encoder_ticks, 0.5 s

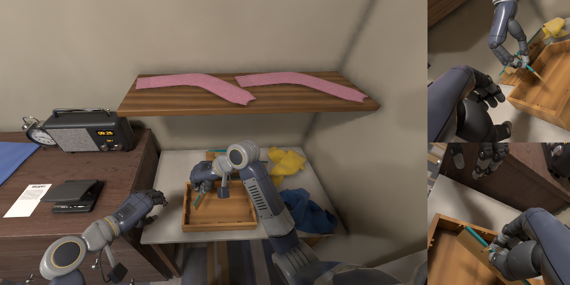R joints -2 27 -21 97 36 -93 -36, 442 16 923, 1 0 -100, 32 95 1, 0, tips 16 42 123, 21 55 126, 3 52 125, -12 50 122, -27 51 109. L joints 9 -20 15 128 60 -72 -59, 369 152 937, 37 -29 -88, -70 54 -47, 29, tips 15 -25 124, 21 -69 125, 4 -69 125, -12 -70 122, -28 -72 109. Torso joints 609. Base. Head -3 44. Camera 114 -4 1473, 71 -4 -70, -5 -100 0
2024,2360,1806,3151,2459,991,1634,0,16,42,123,21,55,126,3,52,125,-12,50,122,-27,51,109,2150,1815,2216,3503,2736,1232,1374,29,15,-25,124,21,-69,125,4,-69,125,-12,-70,122,-28,-72,109,609,0,0,2048,2013,2553

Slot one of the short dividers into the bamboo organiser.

2011,2379,1783,3096,2548,956,1494,0,16,75,104,19,29,111,5,41,119,-12,47,121,-28,51,109,2150,1816,2216,3503,2736,1232,1374,29,15,-25,124,21,-69,125,4,-69,125,-12,-70,122,-28,-72,109,609,0,0,2048,2013,2553
